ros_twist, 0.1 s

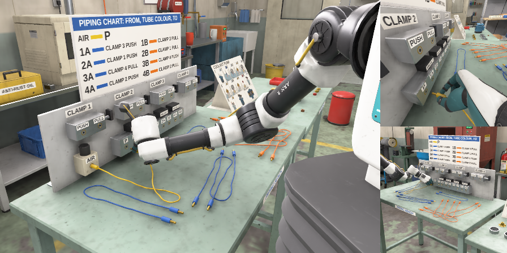R 341 -687 59, 42 -47 -78, -75 -66 0, 0, tips 16 36 125, 16 58 126, 7 44 64, -10 42 57, -22 42 52. Base. Camera 430 251 528, -27 -88 -38, -96 29 1

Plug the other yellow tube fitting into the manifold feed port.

twist: {linear: {x: 0.009, y: -0.016, z: 0.011}, angular: {x: 0.00, y: 0.00, z: 0.11}}
gripper: {position: 0.000}
thumb: {thumb_x: 0.000, thumb_y: 0.000, thumb_z: 0.000}
index: {index_x: 0.000, index_y: 0.000, index_z: 0.000}
middle: {middle_x: 0.000, middle_y: 0.000, middle_z: 0.000}
ring: {ring_x: 0.000, ring_y: 0.000, ring_z: 0.000}
little: {little_x: 0.000, little_y: 0.000, little_z: 0.000}
cmd_vel: {linear: {x: 0.000, y: 0.000}, angular: {z: 0.00}}
